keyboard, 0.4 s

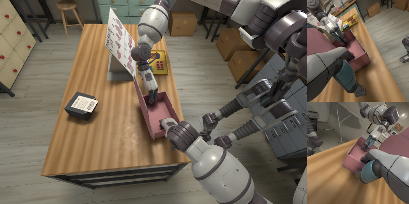R 28 722 537, 1 100 -4, 34 -4 -94, 3, tips 26 67 145, 31 91 157, 5 91 157. L 124 724 280, 3 99 -13, 30 -13 -94, 94, tips 21 0 153, 30 -116 155, 6 -114 155. Base. Camera 1574, 5 83 56, 100 -6 0

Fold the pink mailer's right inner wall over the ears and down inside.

R> d4 r7 s10 z3 thumb -1 -15 7 index 0 7 0 middle 0 8 1 L> middle -1 -2 0
